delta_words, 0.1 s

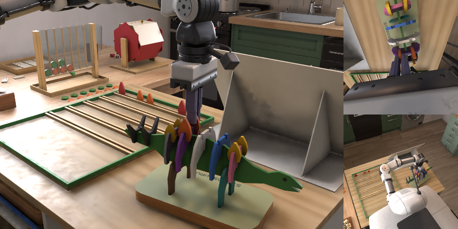R 46 301 745, 0 100 0, -53 0 -85, 5. Base. Camera 487, 0 37 93, 100 0 0

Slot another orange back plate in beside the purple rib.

R left 1 down 1 near 1 close 5 B500500500
